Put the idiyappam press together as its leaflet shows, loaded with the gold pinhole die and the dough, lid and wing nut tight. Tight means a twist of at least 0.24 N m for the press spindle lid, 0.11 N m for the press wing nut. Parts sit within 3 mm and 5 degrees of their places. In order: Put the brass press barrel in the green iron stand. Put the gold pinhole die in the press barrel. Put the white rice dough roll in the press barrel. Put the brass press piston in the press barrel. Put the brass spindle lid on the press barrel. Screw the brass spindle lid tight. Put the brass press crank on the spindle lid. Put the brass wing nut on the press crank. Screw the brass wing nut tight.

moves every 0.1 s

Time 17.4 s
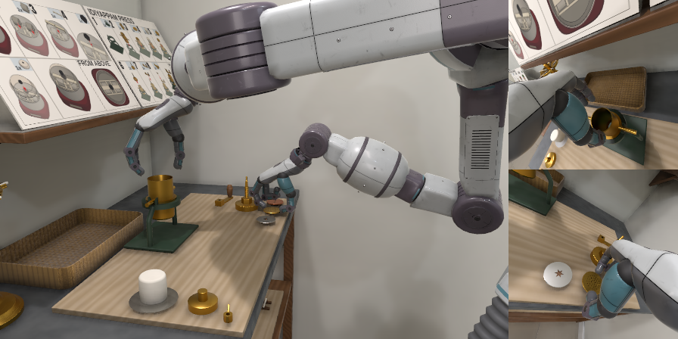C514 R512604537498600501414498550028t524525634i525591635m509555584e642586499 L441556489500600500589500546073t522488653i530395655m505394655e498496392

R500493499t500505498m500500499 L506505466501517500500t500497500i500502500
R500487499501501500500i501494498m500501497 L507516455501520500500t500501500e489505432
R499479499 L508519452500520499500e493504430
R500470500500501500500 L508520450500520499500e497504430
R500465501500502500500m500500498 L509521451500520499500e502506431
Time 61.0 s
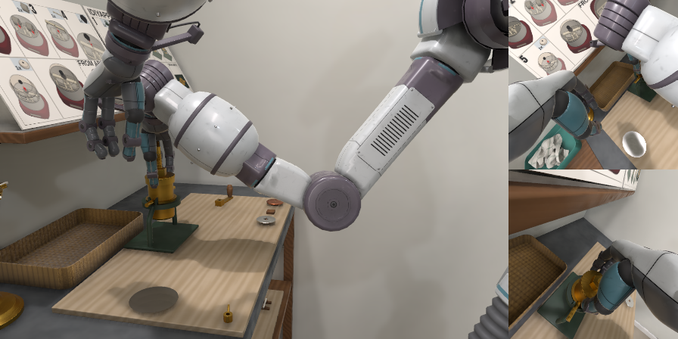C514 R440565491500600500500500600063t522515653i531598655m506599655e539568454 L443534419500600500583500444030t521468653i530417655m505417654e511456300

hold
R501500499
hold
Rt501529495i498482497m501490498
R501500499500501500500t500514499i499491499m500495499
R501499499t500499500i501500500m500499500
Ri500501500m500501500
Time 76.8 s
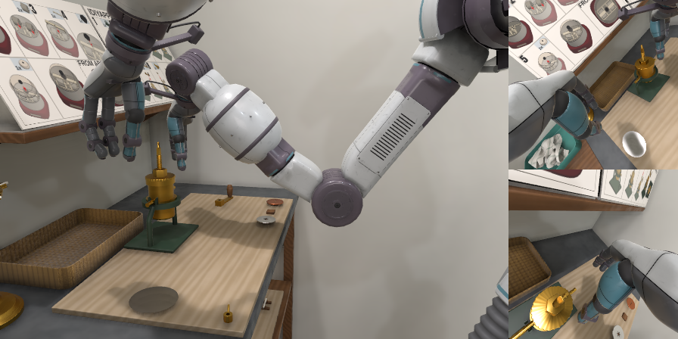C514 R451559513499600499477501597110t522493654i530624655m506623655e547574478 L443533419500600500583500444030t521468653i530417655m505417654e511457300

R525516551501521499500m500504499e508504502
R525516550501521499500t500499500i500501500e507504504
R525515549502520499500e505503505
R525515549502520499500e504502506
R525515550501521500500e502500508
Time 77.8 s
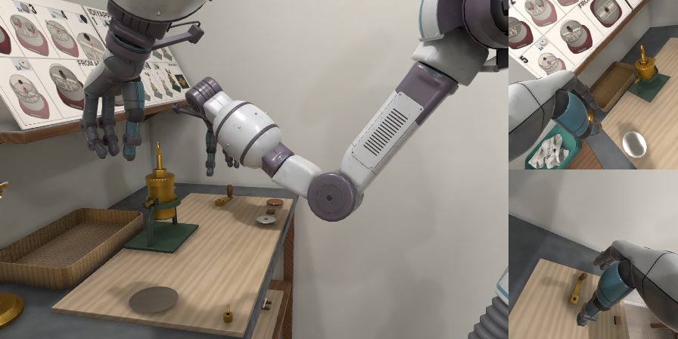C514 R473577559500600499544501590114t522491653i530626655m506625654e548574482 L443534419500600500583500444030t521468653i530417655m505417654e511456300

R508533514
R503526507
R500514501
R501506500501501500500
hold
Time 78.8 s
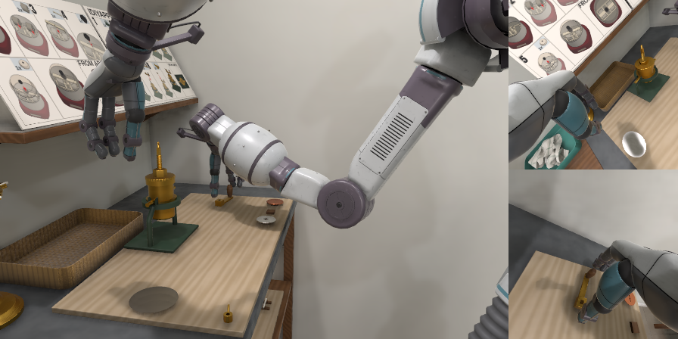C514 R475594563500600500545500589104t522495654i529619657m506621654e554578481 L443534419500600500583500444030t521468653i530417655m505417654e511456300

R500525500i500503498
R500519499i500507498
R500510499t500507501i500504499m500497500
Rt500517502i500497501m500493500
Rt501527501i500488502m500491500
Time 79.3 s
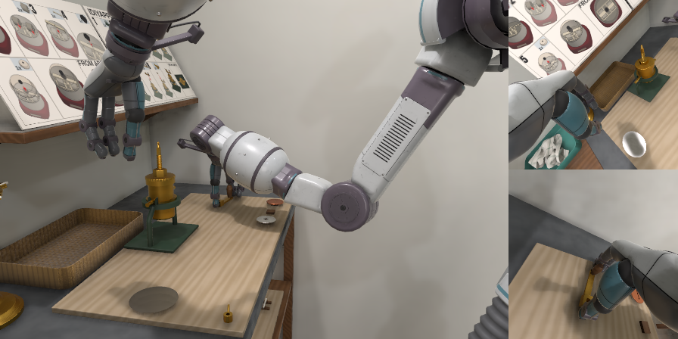C514 R475601563500600500545500589096t521502654i529620657m506616654e556580479 L443533419500600500583500444030t521468653i530417655m505417654e511456300

Rt500520501i500490502
Rt501514500i500493501
Rt501517500i499491501m500498500
Rt501518500
Rt501520501
Rt502521501i500493501
R500499500
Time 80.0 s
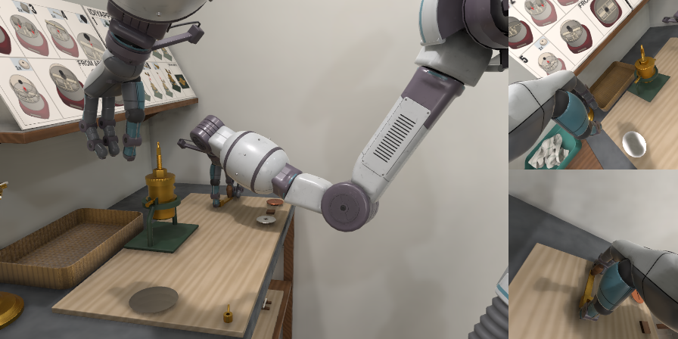C514 R475601563500600500545500589093t521501654i530617657m506610654e557580479 L443533419500600500583500444030t521468653i530417655m505417654e511456300

R500497500
R499488499
R497477495500499500500
R492469484e491495499
R488466473500498500500
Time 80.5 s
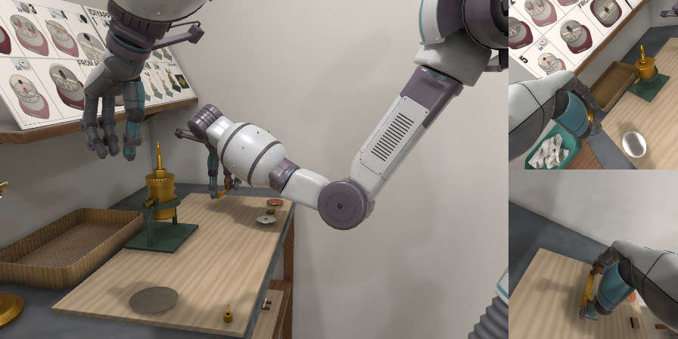C514 R473591558500600501544500590093t521501654i530617657m506610654e554579479 L443533419500600500583500444030t521468653i530417655m505417654e511456300

R484463467500498500500
R482461465500498500500
R482461465499498499500
R483461465499497499500e476485479
R483461465t503521501i499493501e473482468
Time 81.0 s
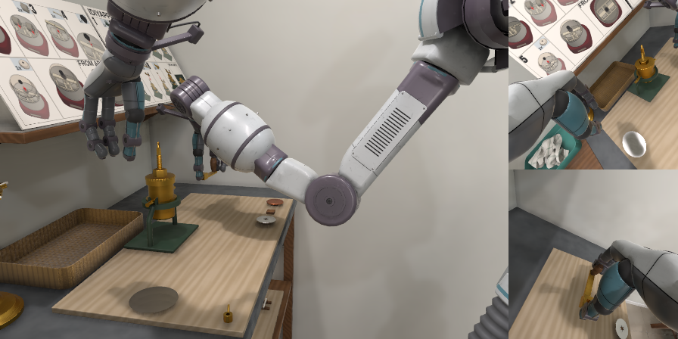C514 R464571540500600500540500592093t521501654i530617657m506610654e545573472 L443533419500600500583500444030t521468653i530417655m505417654e511456300

R483461464500498500500e471479461
R482461464500498500500e472477462
R482461465500497500500e473475464
R482461466e475473465
R483462466500498499500e477472466
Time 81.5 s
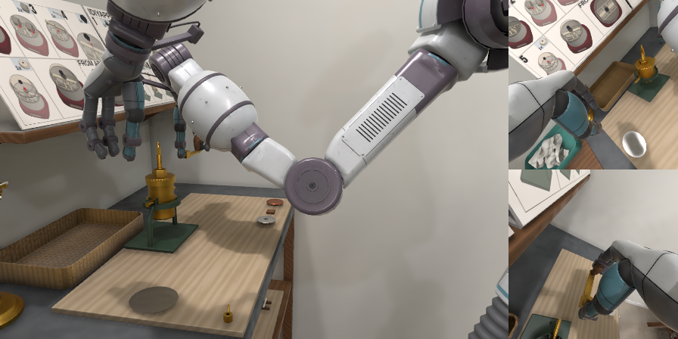C514 R456551522499600500537500593093t522500654i530617657m506610654e531561452 L443534419500600500583500444030t521468653i530417655m505417654e511456300

R482462465500497499500e478471467
R482462464e480470468
R482462464500498500500e481468469
R482463465500498500500e484468470
R484477468500497500500e491477476
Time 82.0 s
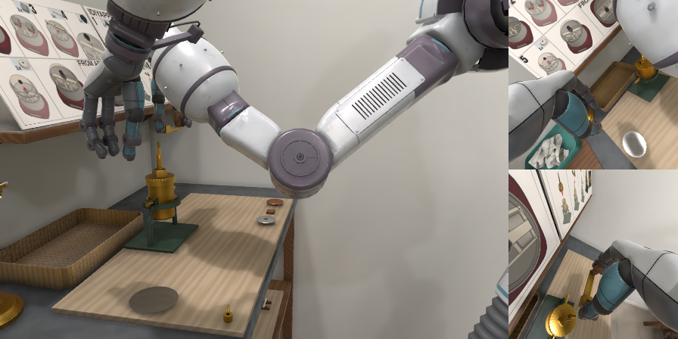C514 R447532504500600500533500595093t522500654i530617657m506610654e522545435 L443533419500600500583500444030t521468653i530417655m505417654e511456300

R486494473e498490483
R492509485e504502493
R497515495e506509500
R500511501
R500505501
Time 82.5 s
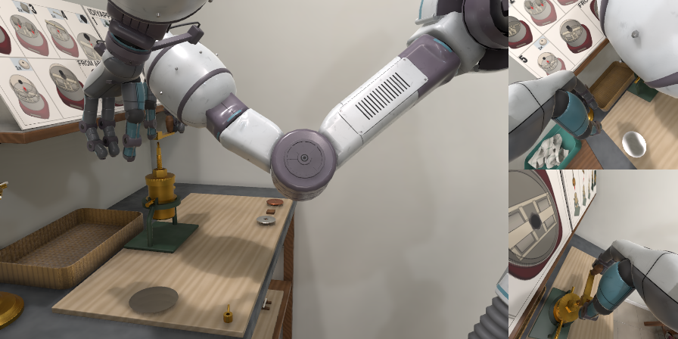C514 R444536498500600500531500595093t522500654i530617657m506610654e523545432 L443534419500600500583500444030t521468653i530417655m505417654e511457300

R500499500
hold
hold
hold
R500501503500499500500
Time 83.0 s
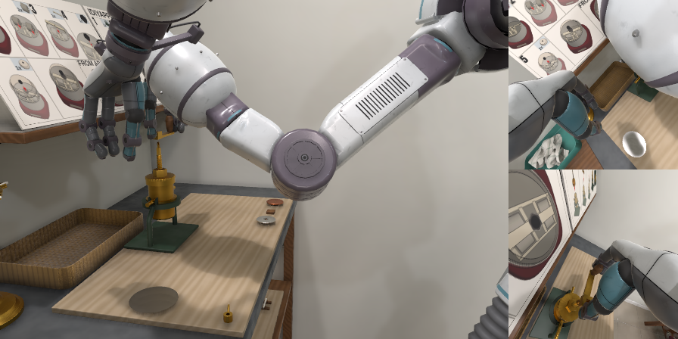C514 R444536498500600500531500595093t522500654i530617657m506610654e523545432 L443534419500600500583500444030t521468653i530417655m505417654e511456300

R501503505500498500500e502506507
R501504506500498500500e503508510
R501503505500498500500e503507508
R500502503
hold
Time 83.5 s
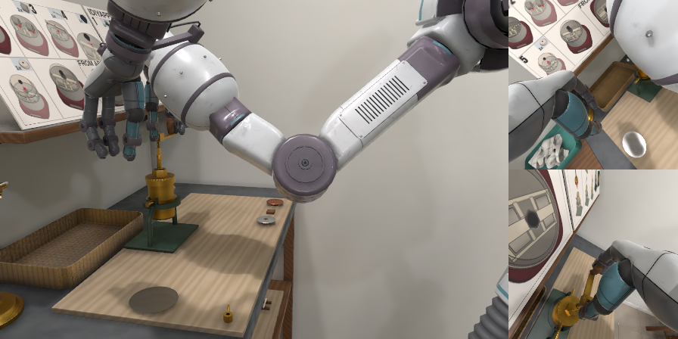C514 R444538500500600500528500596093t522500654i530617657m506610654e523548435 L443533419500600500583500444030t521468653i530417655m505417654e511456300

hold
hold
hold
R501502500t503521501i499494500
R501504500
R500505500
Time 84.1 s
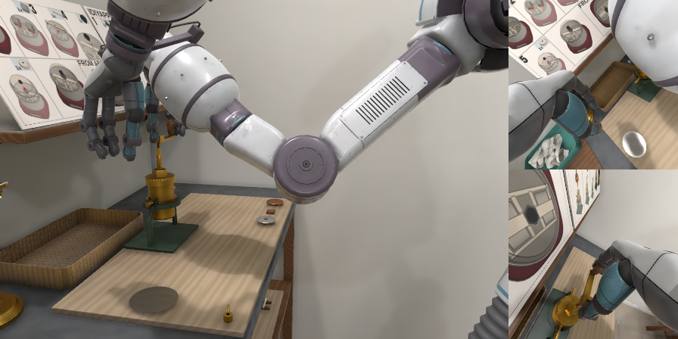C514 R445539500500600500528500596093t523500654i529618657m506610654e524548435 L443534419500600500583500444030t521468653i530417655m505417654e511456300

R500505500e503504503
R500506500e503505504
R500506500e503505504
R500505500
R500504500
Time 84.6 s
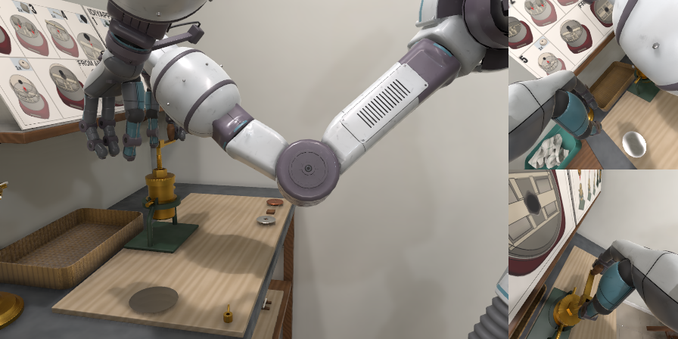C514 R444542500500600500528500596093t523500654i529618657m506610654e525550436 L443533419500600500583500444030t521468653i530417655m505417654e511456300

R500505500t501521501
R500506500
R500507501e503506504
R500506501e503506505
R500506501e503505504
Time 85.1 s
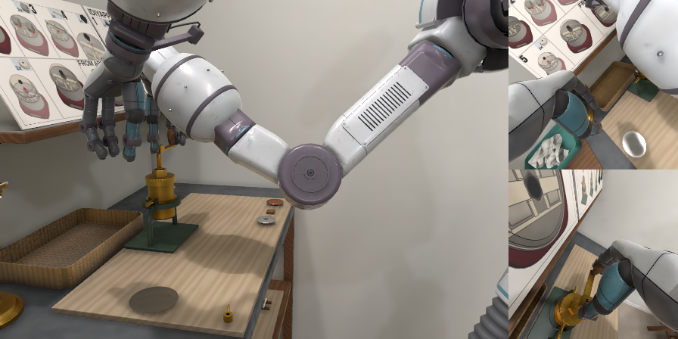C514 R444545500500600500528500596093t522500654i529617657m506610654e526552437 L443534419500600500583500444030t521468653i530417655m505417654e511457300

R500505501e503503502
R501505501e503503502
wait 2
R500500501
Rt500522501
hold
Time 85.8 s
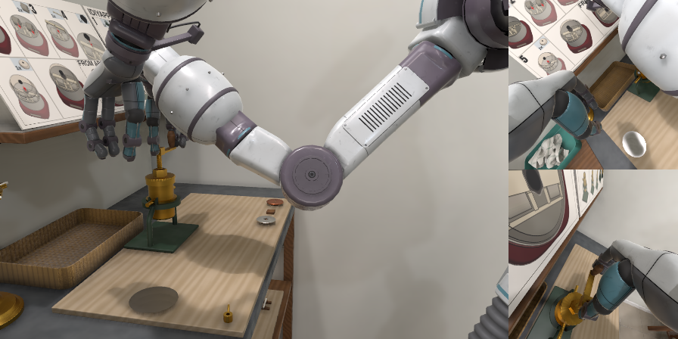C514 R444546500500600500528500596093t522500654i529617657m506610654e527553438 L443534419500600500583500444030t521468653i530417655m505417654e511456300

hold
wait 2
R500501501t500511501i500498501 L498500489500498500500
Rt499500500i500501500 L495500477500496500500
Rt501500500m500501500 L493500465500494500500
Rt501500500 L493500462500494500500e516499476
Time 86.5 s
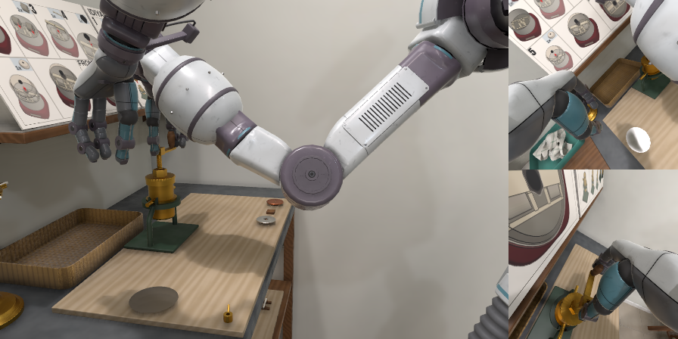C514 R444547500500600500528500596095t521498654i529618657m506610654e527553438 L441534411500600500586500448030t521468653i530417655m505417654e514457295

Rt501500500i500502499m500502500 L494499467500495500500
R500497501i500501500m500502500 L495499476500496500500
R500488501t500495500i500502499m500506500e495493496 L497500487
R499476500t499494500i500508498m500509500e490485492
R499462499t499494499i501510497m500511500e484476488
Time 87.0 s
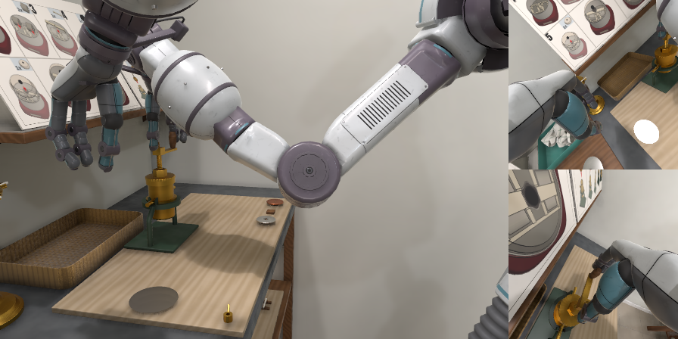C514 R444542501500600500528500596104t522493653i529618657m506616654e525550437 L439533400500600501588501453030t521468653i530417655m505417654e519457288

R501456497500498500500t500497500i501511497m500509500e484474487
R507464487501489500500t500499500e496491490
R512479475501479500500i500506498e512513494
R517496466501471499500e525530498
R518504461500467500500e531535501
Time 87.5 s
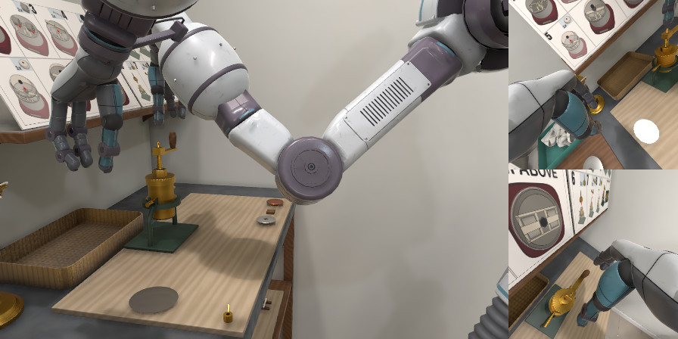C514 R449527492500600501503499600116t521490653i530628654m506625654e526550432 L439534400500600500589500453030t521468653i530417655m505417654e519457288

R520512457499466500500i500501500e536537502
R521516456499467499500i500501500e537536503
R518517461499467499500i501500500e534533511
R514517469499466499500i500498500e530530520
R512519474499466500500i500498500e528529528
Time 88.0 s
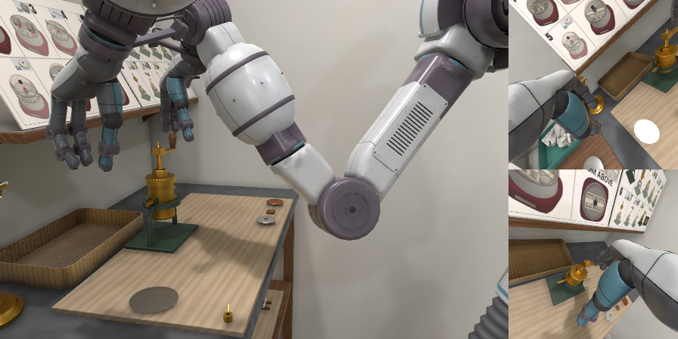C514 R458534472500600502446498584114t521490653i530625655m506625654e544568437 L439533400500600500589501453030t521468653i530417655m505417654e519457288

R512521475498465500500e527528535
R513524473498465499500e528527544
R514525471498465499500e528524552
R514526469498465500500e528521559
R514527470498464500500e526516564
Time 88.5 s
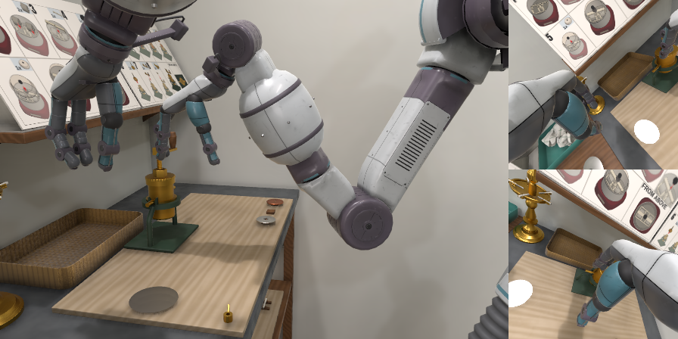C514 R465546458499600502407498536112t521490653i529620656m506625654e558581462 L439533400500600500589501453030t521468653i530417655m505417654e519457288

R514526470498464499500e523509567
R514526470498465499500e519502569
R515527470497465499500e519500559
R515527470497465498500e519501537
R515526469497464498500e517502520
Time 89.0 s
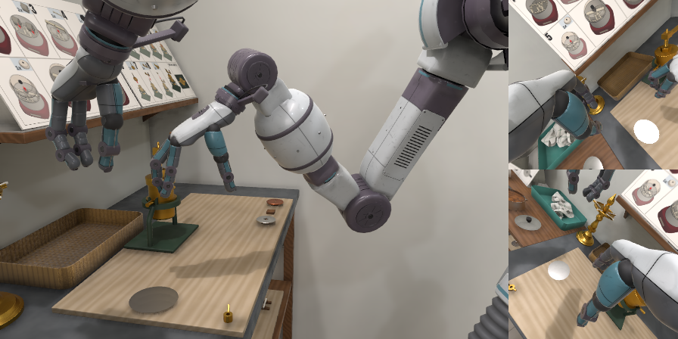C514 R472559442499600502403500475112t521490653i529620656m506625654e566582492 L439533400500600500589500453030t521468653i530417655m505417654e519457288

R514526468498464499500
R515527470498465499500
R514525471498465499500
R514525471498465499500
R513525471498465499500e496497505
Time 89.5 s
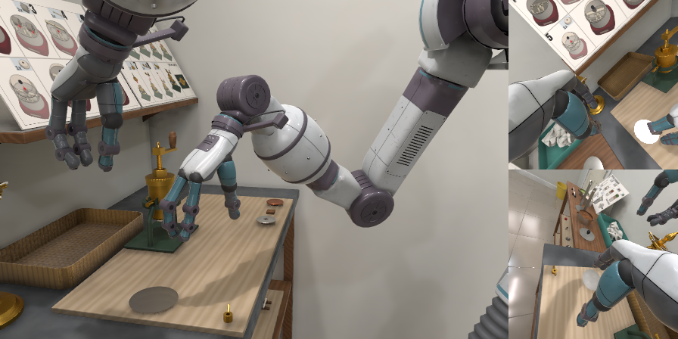C514 R479571427499600502437501422112t521490653i529620656m506625654e569582499 L439533400500600500589500453030t521468653i530417655m505417654e519457288

R513525471498465499500e492497502
R513524473499465499500e488495501
R511520478499467499500e485493501
R510517481499470498500e484493498
R511521479499476498500
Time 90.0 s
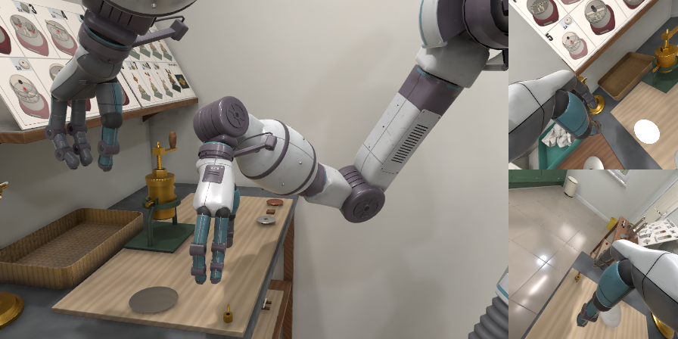C514 R485582414499600501492501400112t521490653i529620656m506625654e563579499 L439533400500600500589500453030t521468653i530417655m505417654e519457288

R513527475500481499500
R511525477500486499500
R507518483499489499500
R504510491499493500500
hold
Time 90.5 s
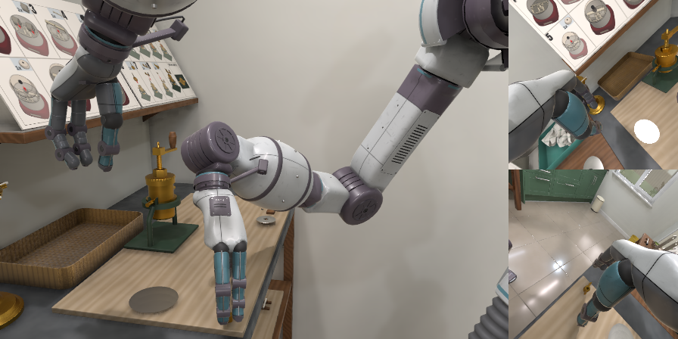C514 R490592404500600500517500401112t521490653i529620656m506625654e561579495 L439533400500600500589500453030t521468653i530417655m505417654e519457288

R500500501500500500500
hold
R500501500t500501500i500507498m500498500
R500504500500502500500t500505500i500503498m500495500
R499506501500504500500t500508500i500499498m500491500
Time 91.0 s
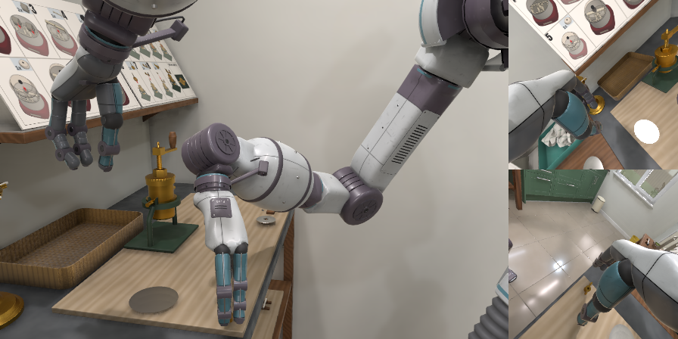C514 R490593404500600500516500401109t521493653i529621656m506623654e562579495 L439533400500600500589500453030t521468653i530417655m505417654e519457288

R499509502500505500500t500510500i500495499m500490500
R499510501500505500500t500510500i500496498m500489500
R499512500t500510500i500495499m500489500
R499512500t500511500i500492500m500489500
R500511500t500511500i500490500m500489500
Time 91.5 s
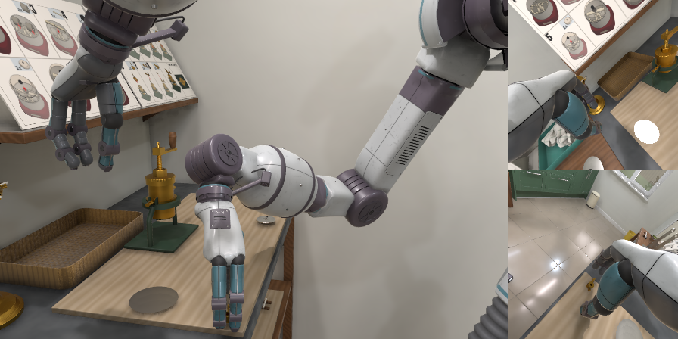C514 R490598405500600500510500400081t521508653i529613655m506606654e565581496 L439533400500600500589500453030t521468653i530417655m505417654e519457288

R500508500t500510500i500489500m500489500
R500506500t500509500i500489500m500489500
R500505500t500509500i500489500m500495500
Rt500507500i501489500m500496500
Rt500502500i500498500
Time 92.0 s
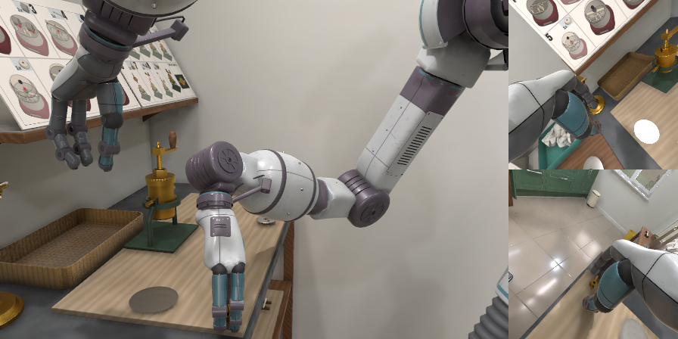C514 R490601405500600500510500400054t521521654i529596655m506594655e566581496 L439533400500600500589501453030t521468653i530417655m505417654e519457288

Rt500503499i500499499
Rt500503499m500498499
Rt500508499i500494499m500495499
Rt500505500i500495500
Rt500502500i500496500
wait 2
